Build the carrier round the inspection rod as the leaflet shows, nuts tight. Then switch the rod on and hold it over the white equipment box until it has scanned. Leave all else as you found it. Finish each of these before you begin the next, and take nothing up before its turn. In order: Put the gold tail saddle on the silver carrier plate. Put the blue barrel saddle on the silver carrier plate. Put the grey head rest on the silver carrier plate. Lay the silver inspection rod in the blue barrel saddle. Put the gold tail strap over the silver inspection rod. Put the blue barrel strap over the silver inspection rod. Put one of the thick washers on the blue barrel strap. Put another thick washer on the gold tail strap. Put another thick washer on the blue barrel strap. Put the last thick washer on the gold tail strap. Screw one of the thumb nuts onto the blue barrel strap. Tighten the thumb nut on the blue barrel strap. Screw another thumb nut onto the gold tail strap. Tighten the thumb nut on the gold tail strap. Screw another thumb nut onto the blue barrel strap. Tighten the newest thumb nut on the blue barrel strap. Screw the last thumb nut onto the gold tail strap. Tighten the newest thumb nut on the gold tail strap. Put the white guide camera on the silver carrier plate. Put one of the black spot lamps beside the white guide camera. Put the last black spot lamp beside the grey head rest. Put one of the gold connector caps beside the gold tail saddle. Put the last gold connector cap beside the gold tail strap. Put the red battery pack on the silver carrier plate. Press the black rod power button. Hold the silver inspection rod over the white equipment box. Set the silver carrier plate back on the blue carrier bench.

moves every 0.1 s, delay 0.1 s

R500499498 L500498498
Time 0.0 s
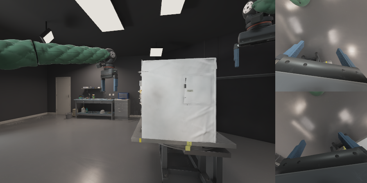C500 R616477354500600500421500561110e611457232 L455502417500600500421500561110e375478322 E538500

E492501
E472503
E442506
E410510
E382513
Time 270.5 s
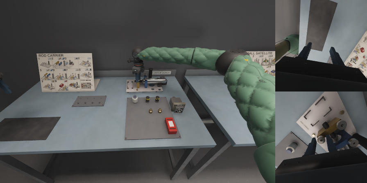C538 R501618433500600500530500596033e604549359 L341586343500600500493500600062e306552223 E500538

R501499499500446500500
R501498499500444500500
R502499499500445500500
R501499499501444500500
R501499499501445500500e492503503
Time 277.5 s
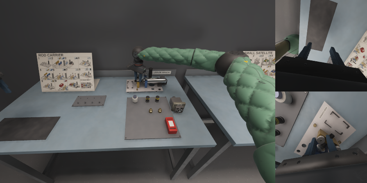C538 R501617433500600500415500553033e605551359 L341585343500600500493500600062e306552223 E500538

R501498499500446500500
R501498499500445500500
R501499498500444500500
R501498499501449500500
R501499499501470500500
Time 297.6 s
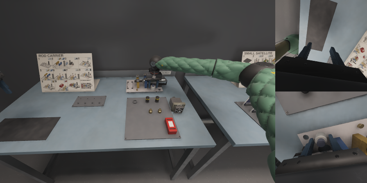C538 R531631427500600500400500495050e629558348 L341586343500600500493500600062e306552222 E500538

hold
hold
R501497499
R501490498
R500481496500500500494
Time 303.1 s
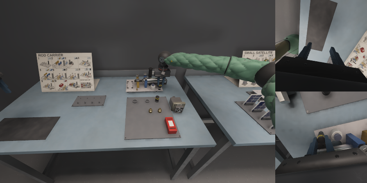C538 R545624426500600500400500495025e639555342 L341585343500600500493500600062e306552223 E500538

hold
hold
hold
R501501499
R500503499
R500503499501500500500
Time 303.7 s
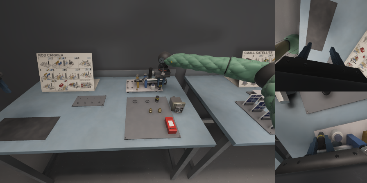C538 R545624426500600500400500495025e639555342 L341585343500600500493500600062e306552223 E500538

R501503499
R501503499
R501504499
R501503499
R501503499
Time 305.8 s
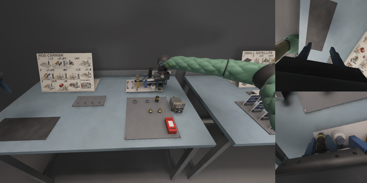C538 R545629426500600500400500495035e639557342 L341586343500600500493500600062e306552223 E500538

hold
hold
R501498499
hold
R501497499
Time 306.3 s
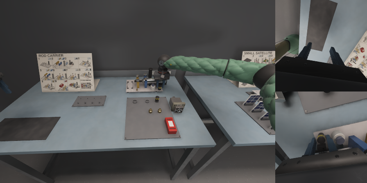C538 R545629426500600500400500495035e639557342 L341586343500600500493500600062e306552223 E500538

R501491498
R500483496500501500509
R497476488500508500500
R494475479500517500500
R491481467500527500500
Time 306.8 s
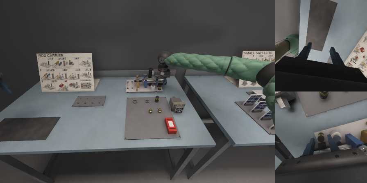C538 R544621423500600500400500503044e640554342 L341586343500600500493500600062e306552222 E500538

R488488459500533501500
R487491455500536501500e506494495
R487492455500537500500
R488493458500535500500
R490496464500530501500
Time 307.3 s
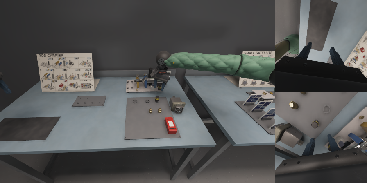C538 R537615401500600501421500561044e646549337 L341586343500600500493500600062e306552223 E500538

R493503476499519501500
R497509488499509500500
R500507496
hold
hold
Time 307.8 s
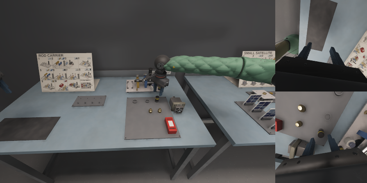C538 R534618392500600500439500579044e647550336 L341586343500600500493500600062e306552223 E500538

hold
R502505499
R502512499
R503517499
R502519500
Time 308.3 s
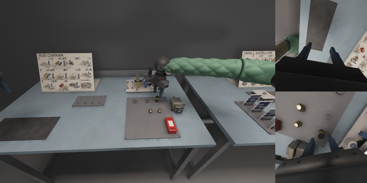C538 R534621393500600500438500579044e647552336 L341586343500600500493500600062e306552223 E500538

R502517500
R501512499
R501506498500500501500e496502503
hold
hold
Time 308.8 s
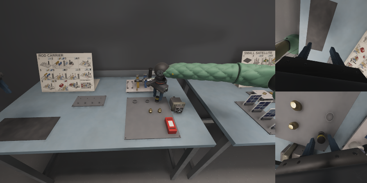C538 R535628392500600500438500579044e647555336 L341586343500600500493500600062e306552223 E500538

R501499499500500500460
R501499499500500500460
R501499499500500500460
R501499499500500500460
R501498499500500500475
hold
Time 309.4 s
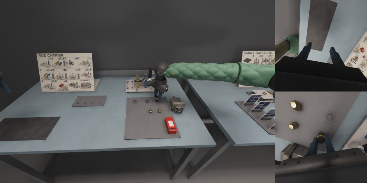C538 R535628392500600500438500579024e647555336 L341586343500600500493500600062e306552223 E500538

hold
hold
R501490499
R501479500
R501466506
R502460513500503500500
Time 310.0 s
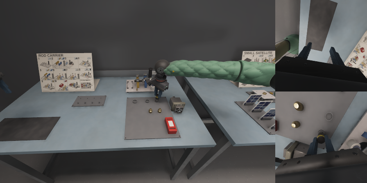C538 R535623393500600500438500579024e647553336 L341586343500600500493500600062e305552223 E500538

R504468524500511500500
R505480535500518500500
R506489544500521500500e480495515
R507493549501522500500e478495516
R507494550501522500500
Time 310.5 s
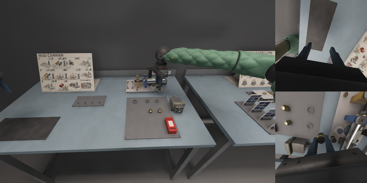C538 R537611411500600499462501592024e643548340 L341586343500600500493500600062e306552223 E500538

R507494550501522500500
R507494550501522500500
R507494551501522500500
R507495550501522500500
R507495549501522500500
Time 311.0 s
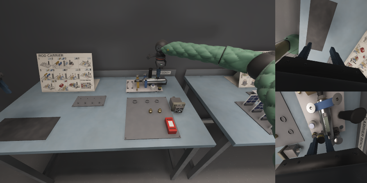C538 R540608439499600499503501600024e631547347 L341586343500600500493500600062e306552223 E500538

R506498545501521499500
R506502541501520499500e463502517
R505511530501514500500
R504518520501508500500
R503525510
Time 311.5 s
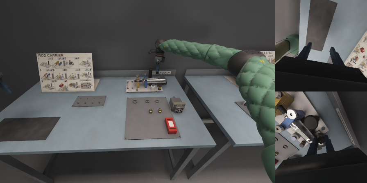C538 R542611460500600499535501594024e616548355 L341586343500600500493500600062e306552222 E500538

R501529504501501500500
R501527500
R501520499
R501510498
R501503498
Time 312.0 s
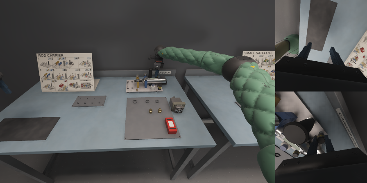C538 R542624462500600500537500593024e613555356 L341586343500600500493500600062e306552222 E500538

hold
hold
R501499500
R501501500
R500503500
R501503499
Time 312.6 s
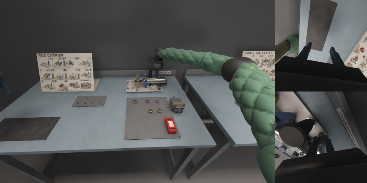C538 R542625462500600500537500593024e613556356 L341586343500600500493500600062e306552222 E500538

R501503499
R501503499
R501503499
R501504499
R501505499
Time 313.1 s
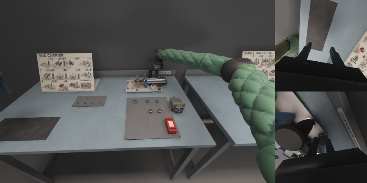C538 R542627463500600500537500593024e612557357 L341586343500600500493500600062e306552223 E500538

hold
hold
R501498499501500500500
hold
R501500499
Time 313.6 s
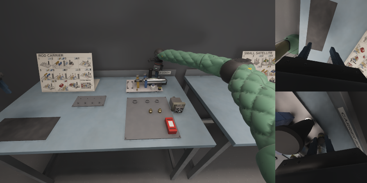C538 R542629462500600500537500593024e612558357 L341586343500600500493500600062e306552222 E500538

R501503499
R500506499
R501509499
R501511499
hold
hold
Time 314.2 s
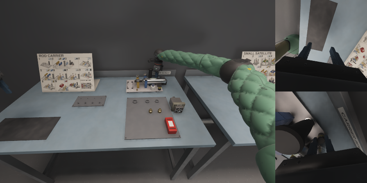C538 R543629463500600500537500593024e612558358 L341586343500600500493500600062e306552224 E500538

R501511499
R501512499
R501513499
R501512499
hold
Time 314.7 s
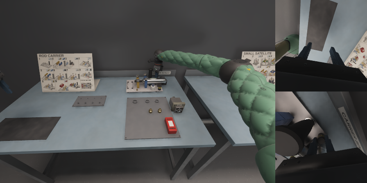C538 R543630463500600500537500593025e612559358 L341586344500600500493500600062e306552224 E500538

hold
R501505499
R501500499500500500510
R501498499500500500509
hold
hold
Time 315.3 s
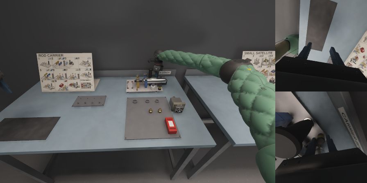C538 R543630463500600500537500593034e612558357 L341586343500600500493500600062e306552223 E500538

hold
hold
hold
R501499499
R500497499
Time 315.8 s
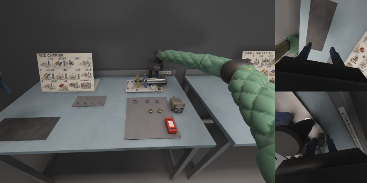C538 R542629462500600500537500593033e612558357 L341586343500600500493500600062e306552222 E500538

R500488499
R501477497500500500509
R501466492500499500500
R500460485500495500500
R498469472500484500500
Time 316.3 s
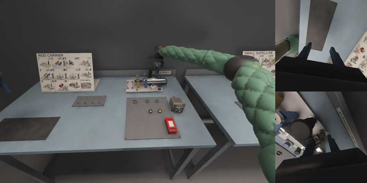C538 R542618460500600500535500594042e614554356 L341586343500600500493500600062e306552222 E500538

R498485460500474500500
R498496451500468500500e526499487
R497502448500467500500e526501486
R497504446499467500500e523502487
R496504444499467500500e523504486
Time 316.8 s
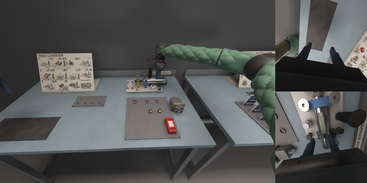C538 R540614437500600501485499599042e629550348 L341586343500600500493500600062e306552222 E500538

R496503445499468500500e519504488
R497503446499468500500e518504488
R497503446499467501500e517504488
R496503446499467501500
R496503445499468500500
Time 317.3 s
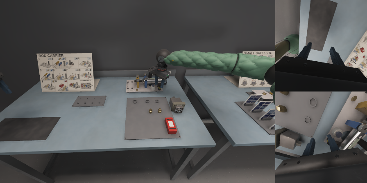C538 R538615408500600501431499572042e643549339 L341586343500600500493500600062e306552223 E500538

R496504445499467500500
R496504445499467500500e511503491
R497504446499468500500e509501492
R497503446499468500500
R498505451499471500500
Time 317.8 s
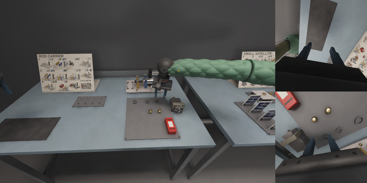C538 R536619380500600501402500520042e652551332 L341587343500600500493500600062e306552223 E500538

R498509467500481500500
R499513484500491500500
R500510494499496500500
hold
hold
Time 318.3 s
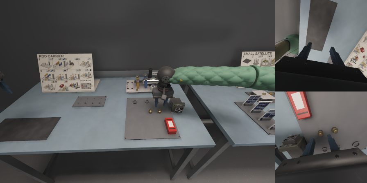C538 R535623368500600500400500494042e655554330 L341587343500600500493500600062e305552223 E500538

hold
R502506498
R503514499500501500500
R503520499
R502522499e497509504
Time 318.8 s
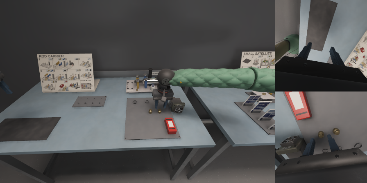C538 R536627368500600500400500495042e655556330 L341587343500600500493500600062e306552223 E500538

R501519499
R501515499
R501507499
R501502499
hold
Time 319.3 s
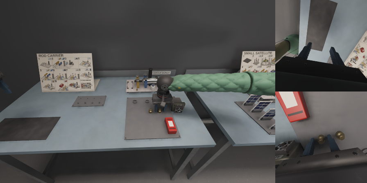C538 R536635368500600500400500495042e655559330 L341586343500600500493500600062e306552223 E500538

R501499499500500500460
R501499499500500500460
R501499499500500500460
R501499499500500500468
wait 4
R500488501
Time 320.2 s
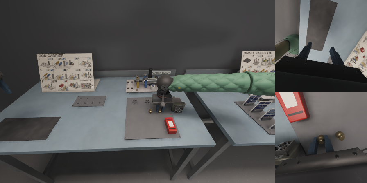C538 R536635368500600500400500495023e655559330 L341586343500600500493500600062e305552223 E500538

R499478505
R493473518
R486475532
R482478542e472489524
R481481547e471492524
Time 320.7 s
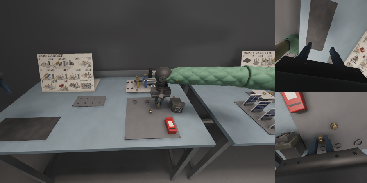C538 R532625376500600500400500495023e650555334 L341586343500600500493500600062e305552224 E500538

R481481548e469494524
R481482546e468493523
R480481547
R481483546
R480482548
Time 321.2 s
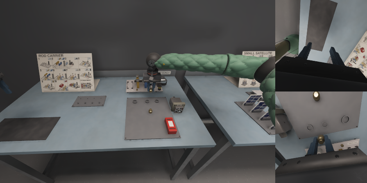C538 R522616401500600499400500495023e634550345 L341586343500600500493500600062e306552223 E500538

R480482548501499500500
R480482548
R481482547e457495519
R481482547e454493518
R481481547
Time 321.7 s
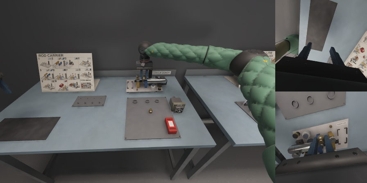C538 R510607427500600499400500494023e615547355 L341586343500600500493500600062e306552223 E500538

R481482547
R481484547
R483493543502500500500
R486503536
R491517524
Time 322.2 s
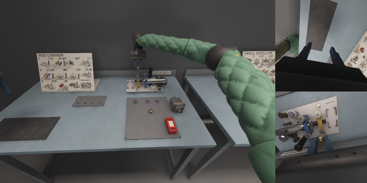C538 R500600453500600499400500494023e590544363 L341586343500600500493500600062e306552222 E500538

R497528511
R501534503
R501533500
R501533498
R500531499
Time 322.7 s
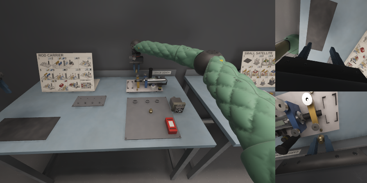C538 R497614460500600500400500494023e582552365 L342586343500600500493500600062e306552222 E500538

R501528498
R501522499
R501511499
R501503498
hold
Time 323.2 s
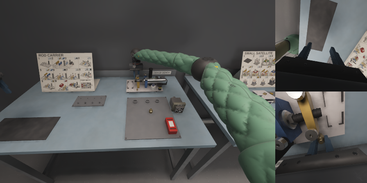C538 R497628460500600500400500494023e581559365 L342586343500600500493500600062e306552222 E500538

hold
hold
hold
R501499499
R501501498
R501502498
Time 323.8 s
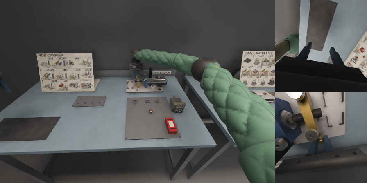C538 R497628460500600501400500494023e582559365 L342586343500600500493500600062e306552222 E500538

R502503498500500501500
R502503498
R501503499
R500503499
R501503499
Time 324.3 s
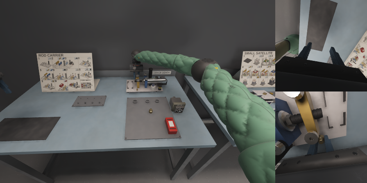C538 R497631460499600500400499494023e582561365 L342586343500600500493500600062e306552222 E500538

R501503498
R501503498
R501502499
hold
hold
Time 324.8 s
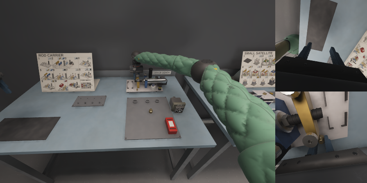C538 R497633460499600500400499494023e582562365 L342586343500600500493500600062e306552222 E500538

R501502498
R501504498
R501505498
R501505499499500500500
hold
hold
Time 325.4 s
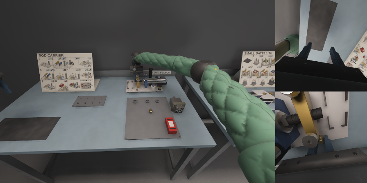C538 R497633460500600500400500494023e581562365 L341586343500600500493500600062e306552223 E500538

R501501499
R501498499500500500513
hold
hold
R501497499
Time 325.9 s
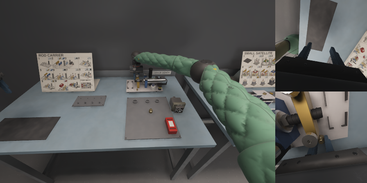C538 R497633460500600500400500494027e581562365 L342586343500600500493500600062e306552223 E500538

hold
hold
hold
hold
R501497499
R501488498
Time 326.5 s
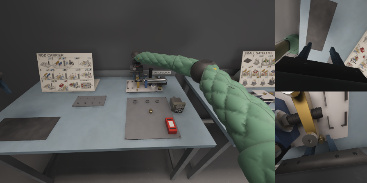C538 R497633460500600500400500494036e581562365 L342586343500600500493500600062e306552222 E500538

R501477498
R501463499
R501453498500500500506
R503448493
R505451485
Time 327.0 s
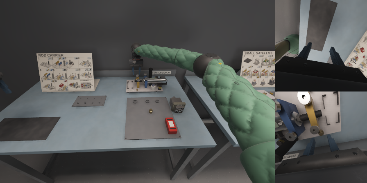C538 R497616459500600500400500494042e583555365 L342586343500600500493500600062e306552222 E500538

R509468470e519484496
R512488456e531492493
R515500449
R515506448
R514508448
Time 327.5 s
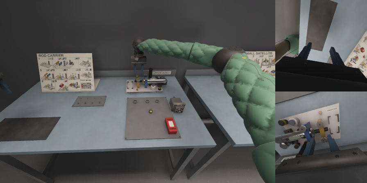C538 R502606440500600501400500494042e600546361 L342586343500600500493500600062e306552223 E500538

R514509447
R513508447
R514508447e528505488
R514508447e526504488
R514508448e524505488
